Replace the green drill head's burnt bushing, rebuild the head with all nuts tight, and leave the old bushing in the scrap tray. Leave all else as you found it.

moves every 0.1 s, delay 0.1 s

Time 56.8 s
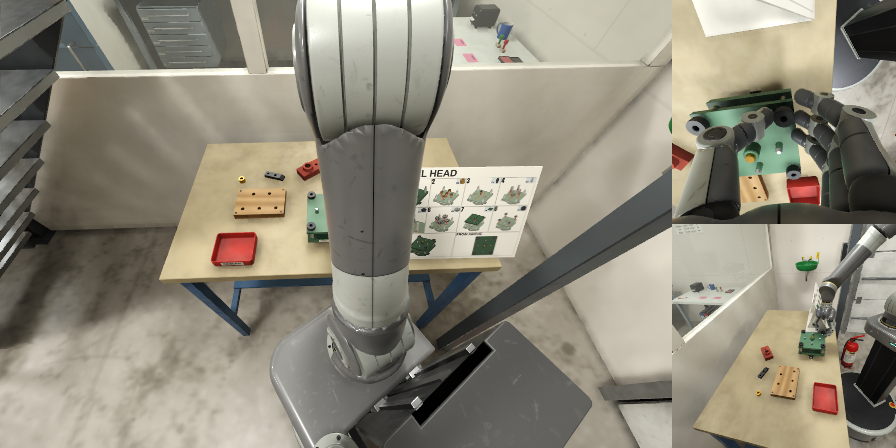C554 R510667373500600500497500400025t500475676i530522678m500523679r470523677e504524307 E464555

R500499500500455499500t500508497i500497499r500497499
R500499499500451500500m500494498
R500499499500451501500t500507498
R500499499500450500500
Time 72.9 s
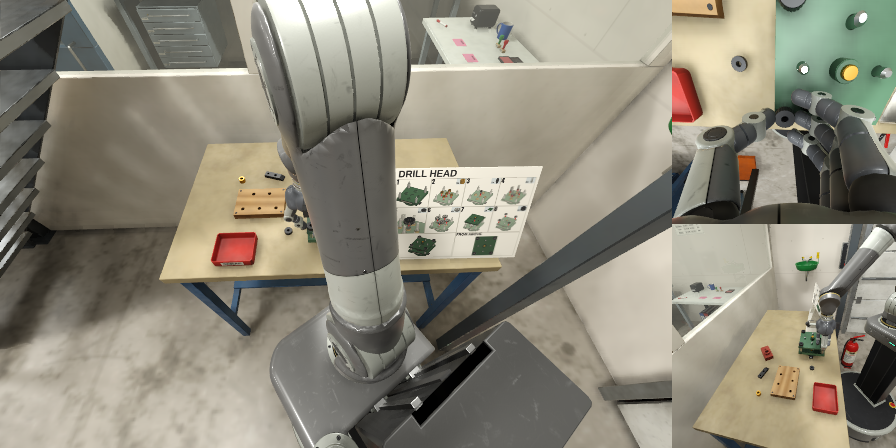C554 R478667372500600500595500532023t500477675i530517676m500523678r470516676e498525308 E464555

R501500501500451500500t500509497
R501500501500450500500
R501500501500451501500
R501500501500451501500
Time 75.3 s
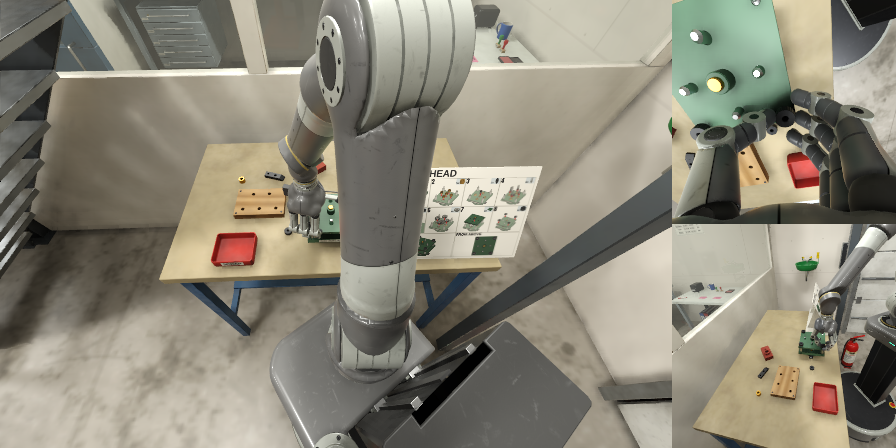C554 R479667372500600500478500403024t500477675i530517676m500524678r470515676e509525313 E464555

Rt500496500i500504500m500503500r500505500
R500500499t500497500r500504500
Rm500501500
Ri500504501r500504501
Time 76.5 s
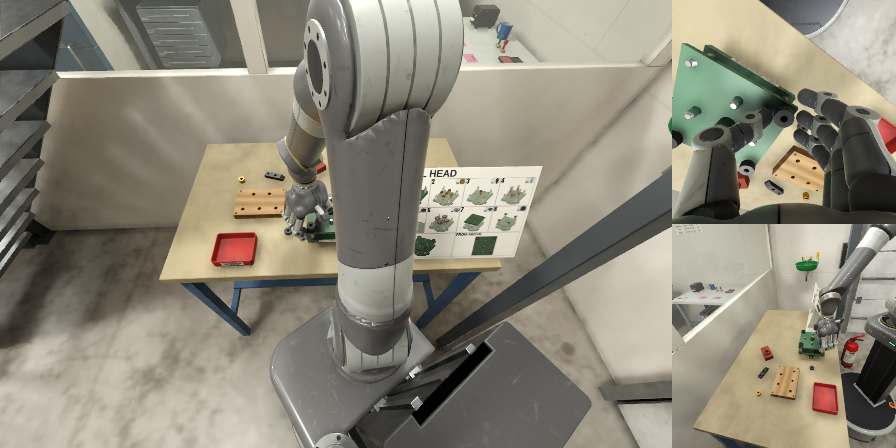C554 R479667372500600500406500465031t500472675i530525678m500527678r470526678e506525312 E464555

R500500500500549500500
R501500500500549500500
R500500500500549500500
R500499500500549500500
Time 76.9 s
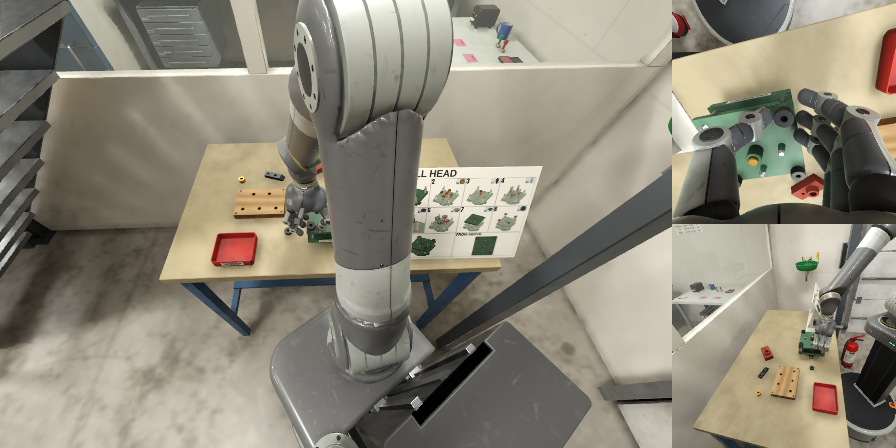C554 R479667372500600500412500548030t500472675i530525678m500526678r470526678e504525311 E464555

R500499500500549500500
R500500500500549500500
R500500500500549500500
R500500500500550500500
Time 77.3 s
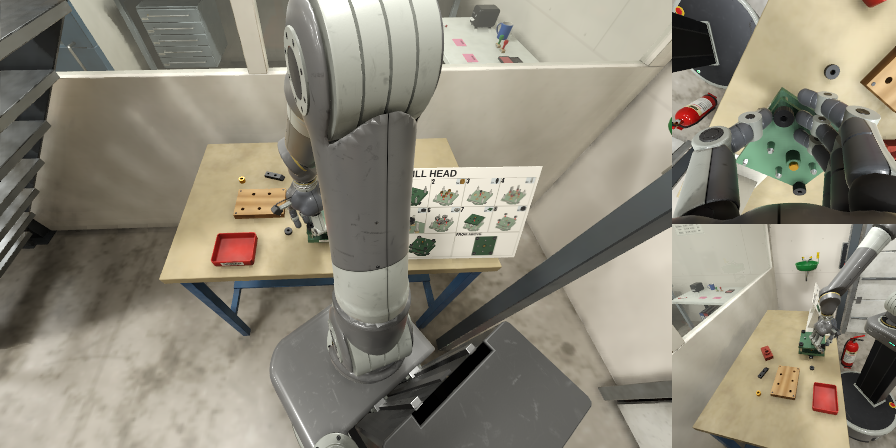C554 R479667372500600500460500592030t500472675i530525678m500526678r470526678e502525310 E464555

R500500500500550500500
R500500500500549500500
R500500500500549500500
R500500500500549500500
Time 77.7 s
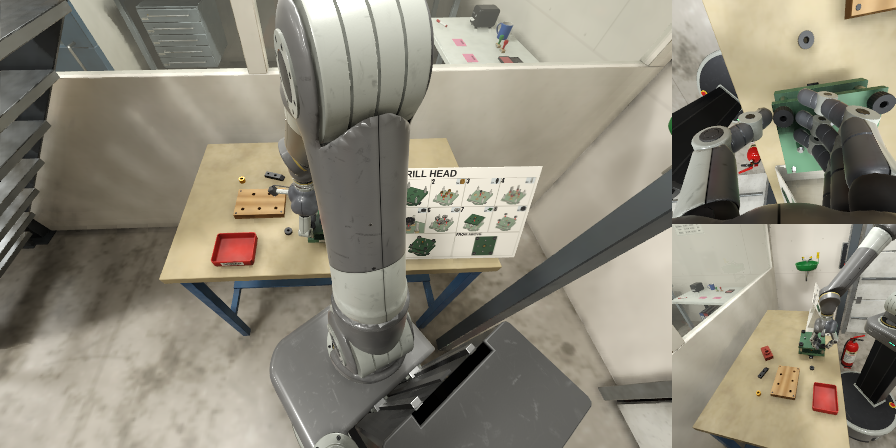C554 R479667372500600499535501594030t500472675i530525678m500526678r470526678e500525309 E464555

R500500500500549500500
R500500500500549499500
R500500500500549499500
R500500500501549500500
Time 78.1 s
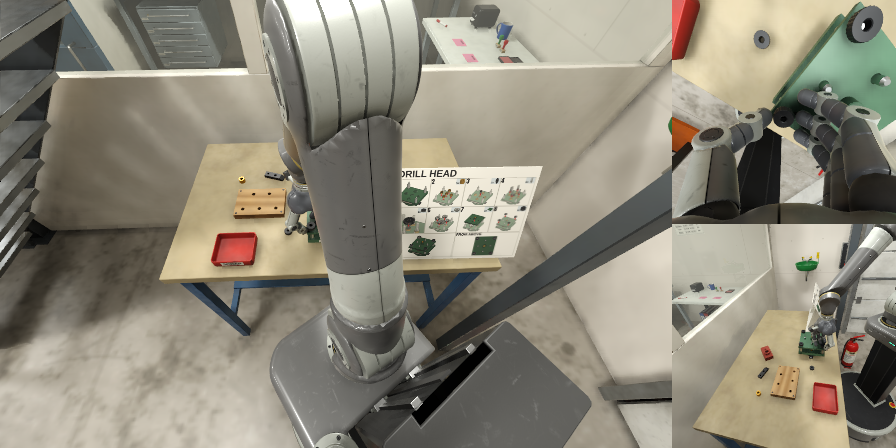C554 R479667372500600500594500535030t500472675i530525678m500526678r470526678e498525309 E464555

R500500500501549500500
R500500500500549500500
R500500500500550500500
R500500500500550500500
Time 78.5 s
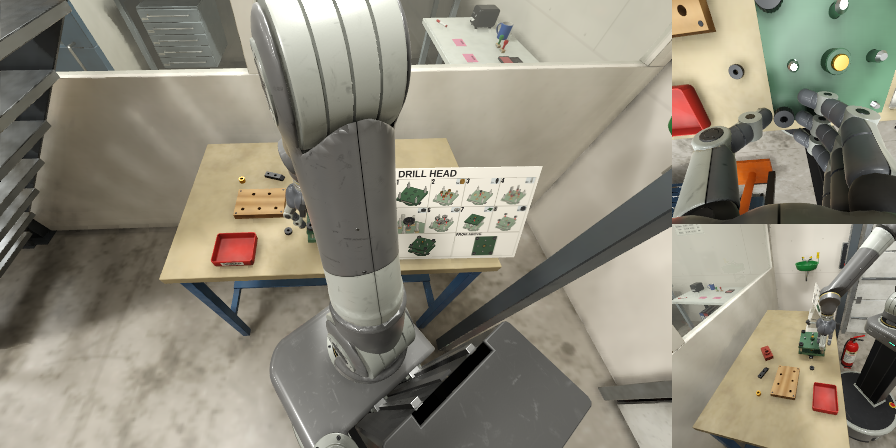C554 R479667372500600500595500469030t500472675i530525678m500526678r470526678e496525308 E464555

R500500500500549500500
R500500500500549500500t500502501i500497500m500496500r500498501
R500500500500550500500t500504501i500495500m500494500r500496501
R500500500500550500500t500504500i500495500r500496500e498501499
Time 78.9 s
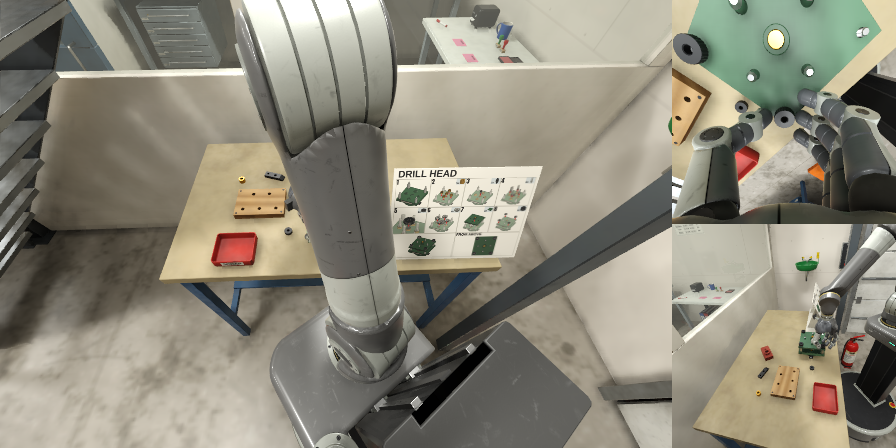C554 R479667372500600500539500408026t500474676i530522678m500523679r470524678e494525307 E464555

R500500500500534500500t500501500i500499500m500498500r500499500
R500500500500511500500t500503498i500500499m500497498r500499499
R500500500500485500500t500508497i500498499m500494498r500497499
R500500500500463500500t500511496i500496498m500493497r500495498
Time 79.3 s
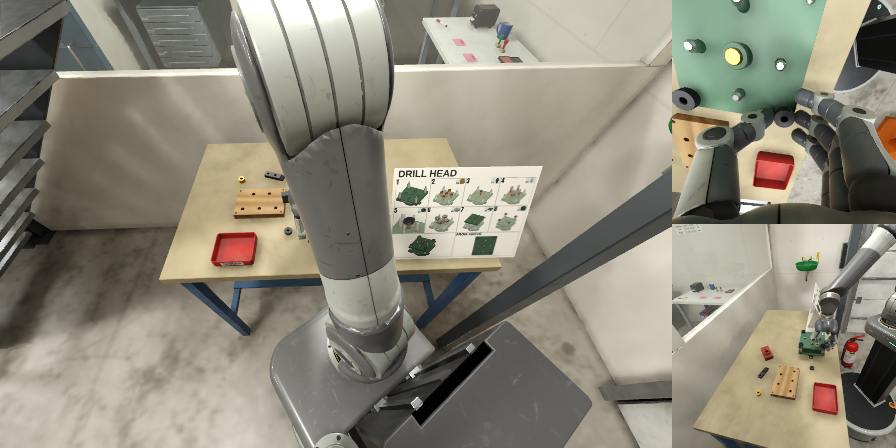C554 R479667372500600500536500407024t500476675i530521677m500523678r470521678e494525307 E464555

R500499500500452500500
R500499500500450500500t500510497i500496499m500491497r500496499
R501500500500450500500
R501499500500450500500
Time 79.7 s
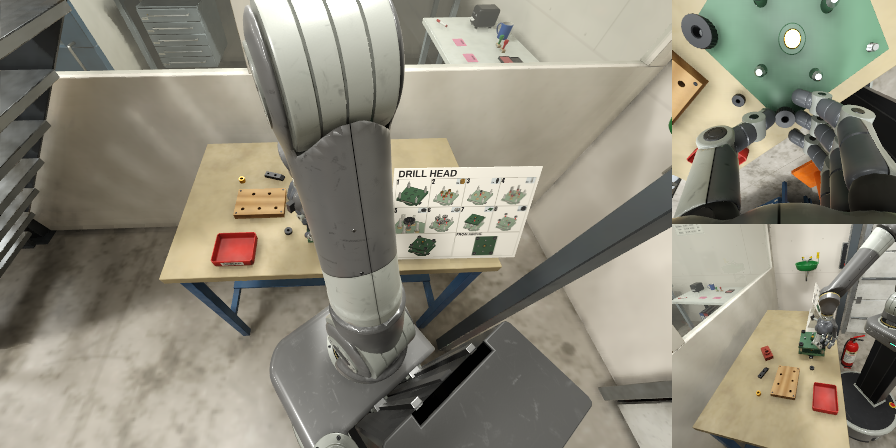C554 R479667372500600500586500450023t500477675i530517676m500524678r470517676e496525308 E464555

R501499500500451500500
R501500500500451500500m500490497
R501499500500451500500
R501499500500450500500
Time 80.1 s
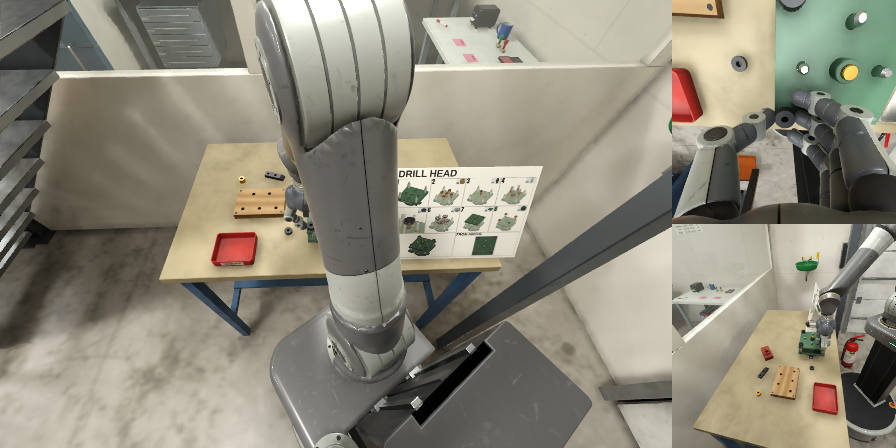C554 R479667372500600500595500532023t500477675i530516676m500524678r470516676e498525309 E464555

R501500501500450501500
R501499501500451501500
R501499501500451500500
R501500501500451500500t500510497
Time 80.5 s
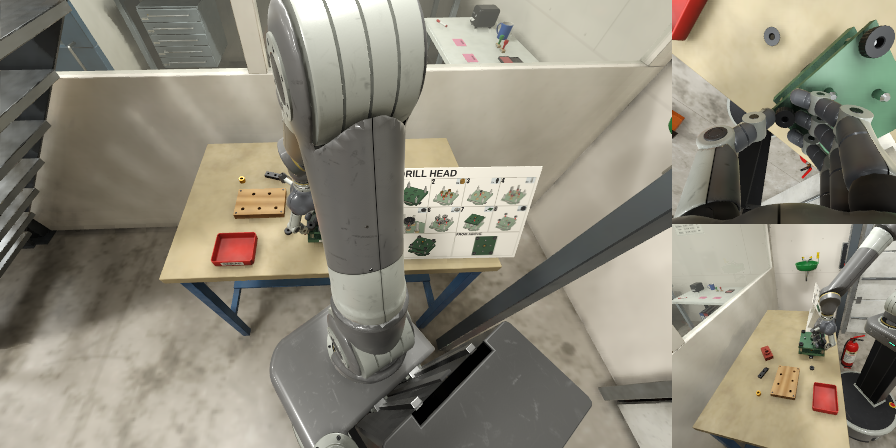C554 R479667371500600500555500584023t500477675i530516676m500523678r470516676e500525309 E464555

R501499501500451500500i500499500
R501499502500450500500
R500500502500450501500
R500499502500451501500
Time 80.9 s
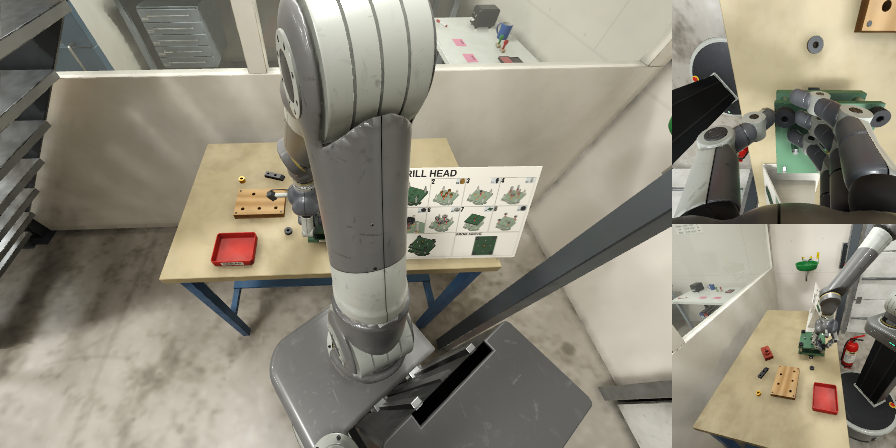C554 R479667371500600499481501598023t500477675i530515676m500523678r470516676e502524310 E464555

R500499502500451500500
R500500502501451500500
R500499502501451500500
R499499502500450500500
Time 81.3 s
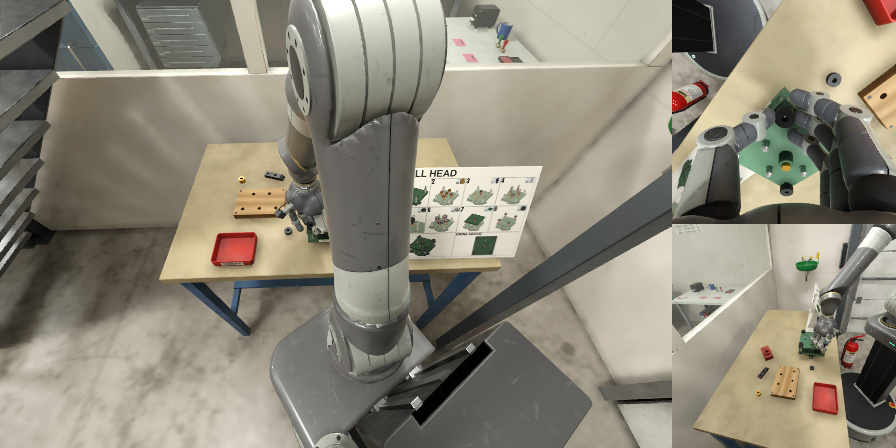C554 R479667371500600500414500550023t500477675i530515676m500524678r470516676e503524310 E464555

R499500502500450500500
R499500501500451500500
R499499501500451500500
R499499501500450500500
